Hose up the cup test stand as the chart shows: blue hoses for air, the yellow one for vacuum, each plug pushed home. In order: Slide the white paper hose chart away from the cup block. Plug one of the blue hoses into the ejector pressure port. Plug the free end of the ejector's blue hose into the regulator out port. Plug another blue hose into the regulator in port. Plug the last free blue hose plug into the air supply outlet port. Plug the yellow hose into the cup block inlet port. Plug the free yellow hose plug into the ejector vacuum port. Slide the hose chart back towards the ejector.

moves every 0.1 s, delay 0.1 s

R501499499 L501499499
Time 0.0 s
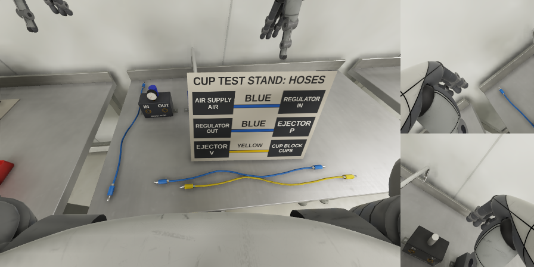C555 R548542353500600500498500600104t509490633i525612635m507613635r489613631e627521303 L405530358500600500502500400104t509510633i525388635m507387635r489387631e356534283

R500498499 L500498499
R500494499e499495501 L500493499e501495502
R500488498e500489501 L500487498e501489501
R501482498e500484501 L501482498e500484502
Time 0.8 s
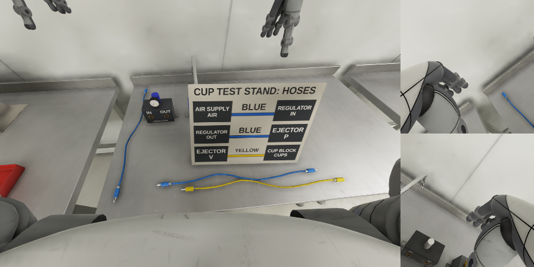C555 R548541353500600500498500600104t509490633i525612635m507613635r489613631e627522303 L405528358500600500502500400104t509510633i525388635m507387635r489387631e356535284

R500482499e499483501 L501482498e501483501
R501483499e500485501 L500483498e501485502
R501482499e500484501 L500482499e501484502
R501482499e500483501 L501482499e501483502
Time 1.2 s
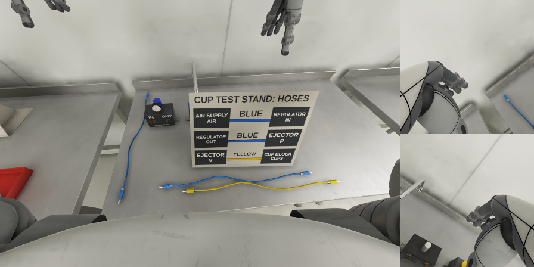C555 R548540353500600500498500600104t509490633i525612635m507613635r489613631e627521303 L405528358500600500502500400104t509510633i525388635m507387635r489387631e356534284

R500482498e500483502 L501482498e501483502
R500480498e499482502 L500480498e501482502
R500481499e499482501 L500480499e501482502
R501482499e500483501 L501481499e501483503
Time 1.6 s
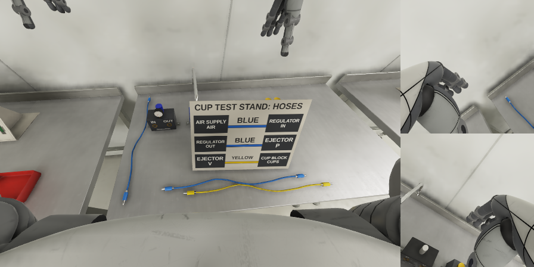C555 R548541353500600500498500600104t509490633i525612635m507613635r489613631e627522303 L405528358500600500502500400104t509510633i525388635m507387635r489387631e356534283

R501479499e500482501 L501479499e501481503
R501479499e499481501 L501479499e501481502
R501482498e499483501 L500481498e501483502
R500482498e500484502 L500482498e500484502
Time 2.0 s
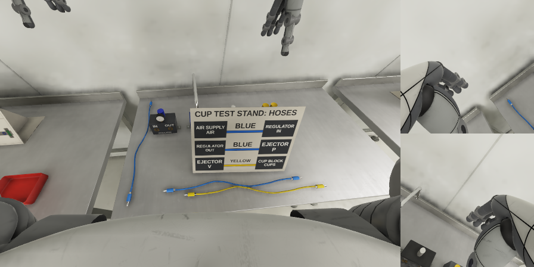C555 R548540353500600500498500600104t509490633i525612635m507613635r489613631e627521303 L405528358500600500502500400104t509510633i525388635m507387635r489387631e356534284

R500480499e499481502 L500480498e501482502
R500479499e499481501 L501479499e501481502
R501481498e499484501 L501481499e501483503
R501485498e500485501 L501485498e500485502
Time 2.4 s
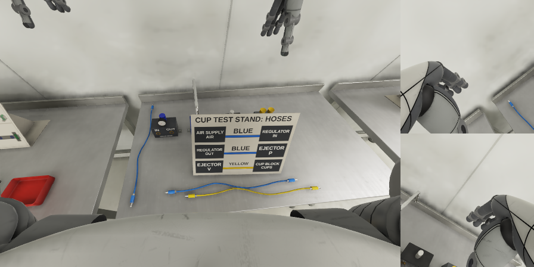C555 R548540353500600500498500600104t509490633i525612635m507613635r489613631e627521303 L405528358500600500502500400104t509510633i525388635m507387635r489387631e356534283

R501490499e501487501 L501489498e499488500
Le500494501
hold
hold
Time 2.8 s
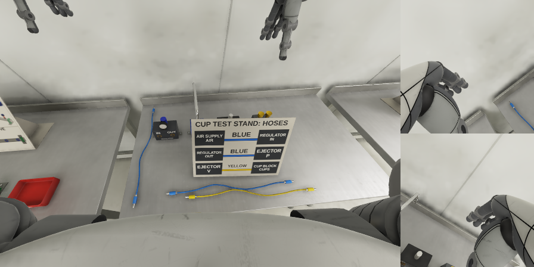C555 R549543353500600500498500600104t509490633i525612635m507613635r489613631e627522303 L405530358500600500502500400104t509510633i525388635m507387635r489387631e356534283

hold
R500498498
hold
B502492503
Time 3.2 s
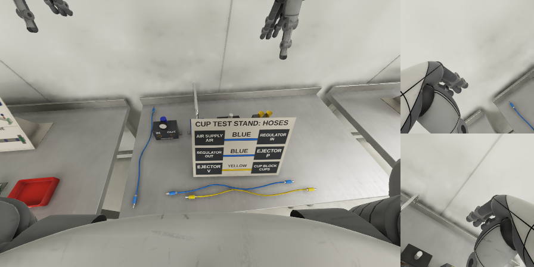C555 R548542353500600500498500600104t509490633i525612635m507613635r489613631e627521303 L405530358500600500502500400104t509510633i525388635m507387635r489387631e356534283

B506478508
B511464514
B513456517
B513455517
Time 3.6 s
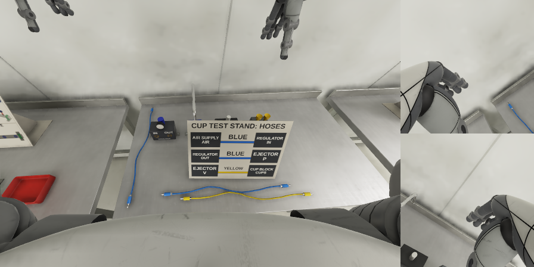C555 R550542353501600500498500600104t509490633i525612635m507613635r489613631e628522302 L406530358501600500502500400104t509510633i525388635m507387635r489387631e356534285

B512460515
B508472511
B503488505
hold
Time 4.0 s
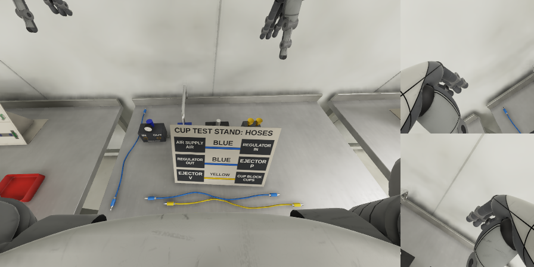C556 R548543352499600499498500600104t509490633i525612635m507613635r489613631e624521302 L404530358499600500502500400104t509510633i525388635m507387635r489387631e352534282

hold
hold
hold
hold
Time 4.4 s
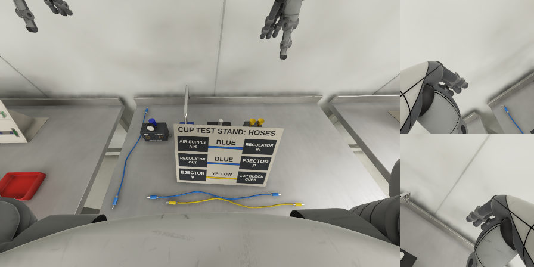C555 R549542353501600500498500600104t509490633i525612635m507613635r489613631e629521303 L405530358500600500502500400104t509510633i525388635m507387635r489387631e357534283

hold
hold
L497499497
hold
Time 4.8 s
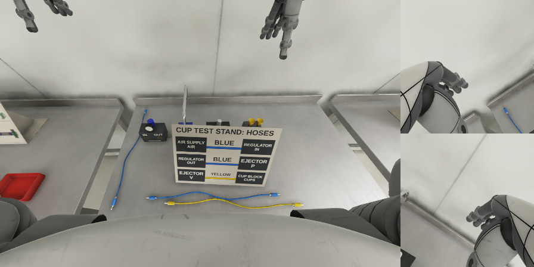C555 R548542352500600500498500600104t509490633i525612635m507613635r489613631e627521303 L405530358500600500502500400104t509510633i525388635m507387635r489387631e355534283

R499502498499500500500t500501500i500499500m500498500r500498500
R494513495496501500500t501505501i500495501m500495500r500495500
R487526491491501500500t501508500i500492500m500492500r500492500
R479538487487502500500t502510500i500491500m500490500r500490500
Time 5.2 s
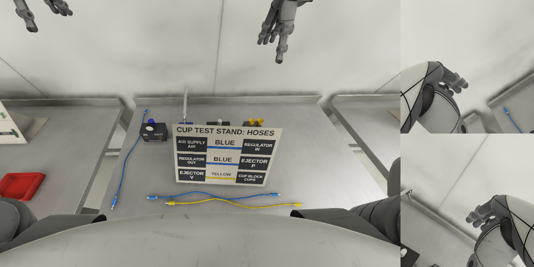C555 R546547351500600495499505600099t509494634i525608636m506609635r489609631e626522305 L405530358500600500502500400104t509510633i525388635m507387635r489387631e355534283

R474546484484502500500t502510500i500491500m500490500r500490500
R472549482483502500500t502510500i500490500m500489500r500490500
R473550482483502500500t502510500i500489500m500489500r500490500
R474549482483502501500t502510500i500489500m500489500r500489500
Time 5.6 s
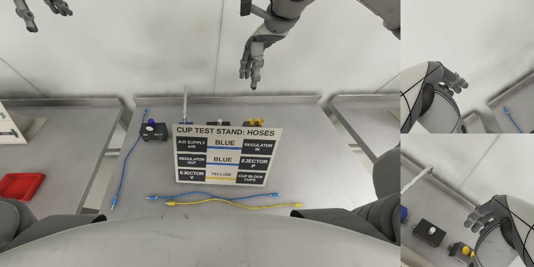C555 R535567343500596471502529596072t511507634i525595636m506595635r489596631e619530314 L405530358500600500502500400104t509510633i525388635m507387635r489387631e356534283

R475547482484502501500t502510500i500490500m500490500r500489500
R480538485487502501500t501512499m500497499r500494500 L502499498
R486527489491502501500t500499500i500499500m500499500r500499500
R493514494495501501500t500498501i500499500m500498501r500499500
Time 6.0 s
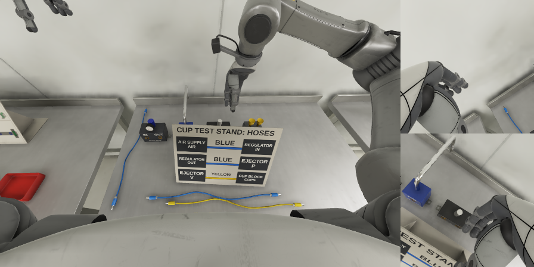C555 R525586336498587451504549587048t514520633i525584636m506585635r489585631e610543323 L405530358500600500502500400104t509510633i525388635m507387635r489387631e356534283

R499504497t500505500i500496499m500499500
Rt502524496i499486498m500494499
Rt500501500i500499500m500499500
Rt499492501i500505501
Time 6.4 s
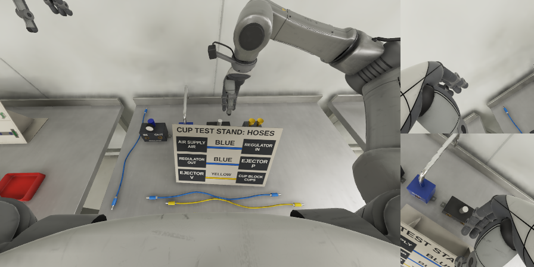C555 R523588335497586448505552585031t516531632i524575634m506582635r489584631e608546324 L405530358500600500502500400104t509510633i525388635m507387635r489387631e356534283

hold
R502499499
hold
R502498498
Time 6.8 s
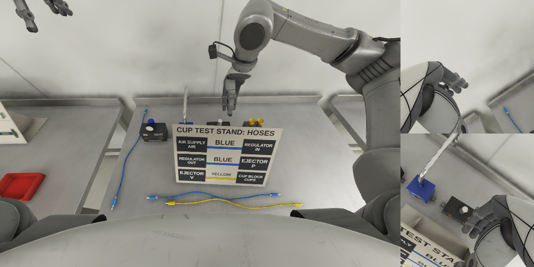C555 R524588335497586448505552586048t513519634i524583636m506583636r489584631e608546324 L405530358500600500502500400104t509510633i525388635m507387635r489387631e356534283

hold
R501499499
hold
R501505498
R501515495
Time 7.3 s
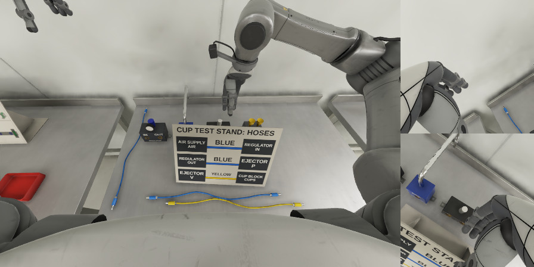C555 R524588335497586448505552586048t513519634i524583636m506583636r489584631e609546324 L405530358500600500502500400104t509510633i525388635m507387635r489387631e356534283

R501521492
R501523490
R501523489
R500522488
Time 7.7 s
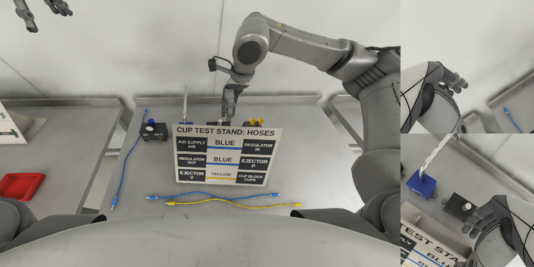C555 R524596332497586448505552585048t513519634i524583636m506583636r489584631e609550323 L405530358500600500502500400104t509510633i525388635m507387635r489387631e356534283

R500520488
R500517488
R500512491
R501505495
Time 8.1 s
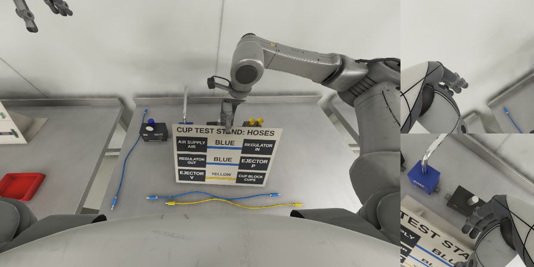C555 R523605328497586448505552586048t513519634i524583636m506583636r489584631e610556322 L405530358500600500502500400104t509510633i525388635m507387635r489387631e356534283

hold
hold
hold
Rt501504500i500496500m500496500r500496500
Rt501506500i500495500m500495500r500495500
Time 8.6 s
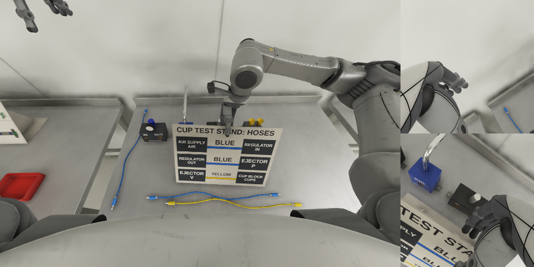C555 R523607327497586448505552586048t513519634i524582636m506583636r489584631e610556322 L405530358500600500502500400104t509510633i525388635m507387635r489387631e356534283

Ri500495500m500495500r500495500
Rt501504500i500494500m500495500r500495500
Rt501504500i500494500m500495500r500495500
Ri500494500m500494500r500495500
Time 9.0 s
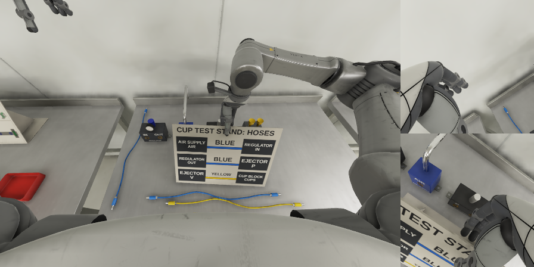C555 R523607327497586448505552586034t514525634i524575636m506576636r489577631e610556322 L405530358500600500502500400104t509510633i525388635m507387635r489387631e356534283

Rt501504500i500494500m500494500r500495500
Rt501504500i500494500m500494500r500495500
Rt501504500i500494500m500494500r500495500
Rt501504500i500494500m500494500r500495500
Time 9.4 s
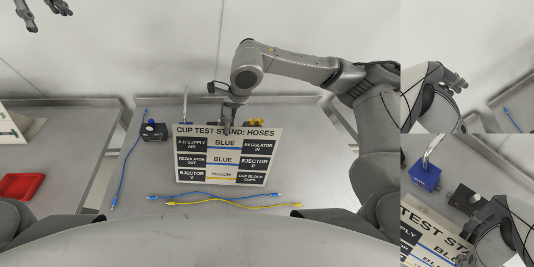C555 R523607327497586448505552586021t515530634i524567636m506568636r489570631e610556322 L405530358500600500502500400104t509510633i525388635m507387635r489387631e356534283

Rt501504500i500494500m500494500r500495500
Rt501504500i500494499m500494499r500495500
Rt501504500i500494499m500494499r500495500
Rt501504500i500495500m500495500r500495500
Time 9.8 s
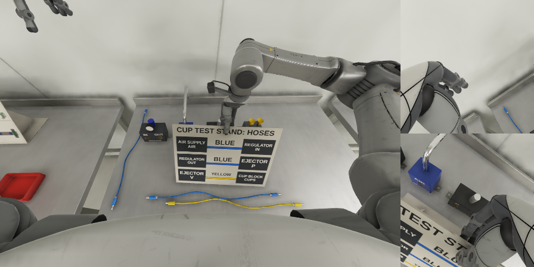C555 R523607327497586448505552586009t516535634i525559635m506560635r489564631e610556322 L405530358500600500502500400104t509510633i525388635m507387635r489387631e356534283

Rt501504500i500496500m500496500r500495500
Rt501504500m500497500r500494500
Rt501504500i500499500
Rt501509497i499494498m500498499r500495500
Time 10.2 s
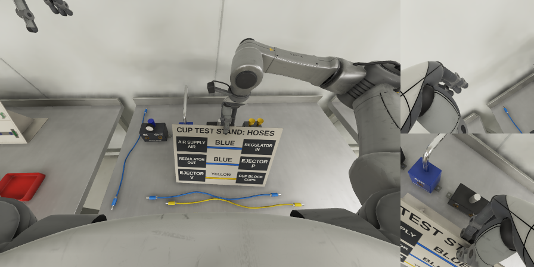C555 R523607327497586448505552586001t517539634i525556636m506556636r489557632e610556322 L405530358500600500502500400104t509510633i525388635m507387635r489387631e356534283

Rt503528488i496484493m499492496r500495500
Rt506543475i494475486m499487492r500492496
R501494499499500500500t507546471i495472483m499485491r500489495
R501486500496500500500t507546471i497471483m499485491
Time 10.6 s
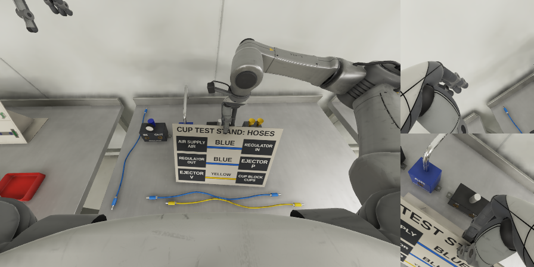C555 R523607327497586448504552585000t517542634i523554635m506555635r489554632e610556322 L405530358500600500502500400104t509510633i525388635m507387635r489387631e356534283

R500480500493500500500t506545472i494472484r501491496
R500477499492499500500t506546471m498486492r501492496
R497480497493497500500t507547470
R492486494495494500500t507547470
